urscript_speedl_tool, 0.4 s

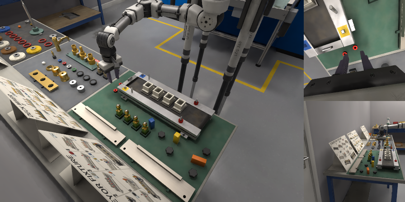R -205 615 745, 0 100 0, -70 1 -72, 36. Base. Camera 715, 0 73 69, 100 0 0

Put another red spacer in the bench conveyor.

speedl(in_tool([-0.012, 0.004, 0.098, -0.01, 0.01, -0.04]), a=5)
rq_move(172)
set_base([0.000, 0.000, 0.000])
